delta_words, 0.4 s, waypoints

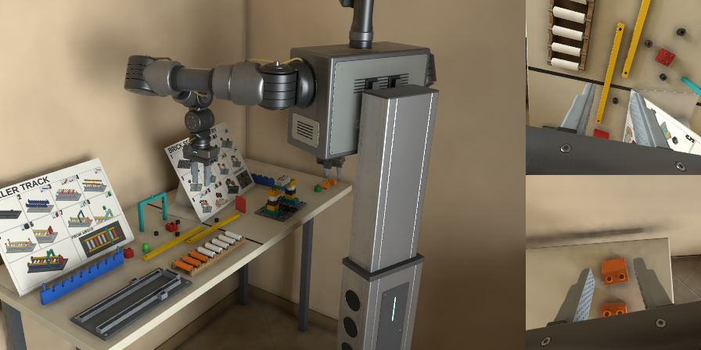R 316 806 2119, 21 88 42, 89 0 -45, 46. L -195 647 1617, 0 100 0, -82 0 57, 41. Base. Camera 855, 1 36 93, 100 -2 0

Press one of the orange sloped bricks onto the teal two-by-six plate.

R left 1 down 10 tipaway 0 L right 0 tipaway 0 B500500500
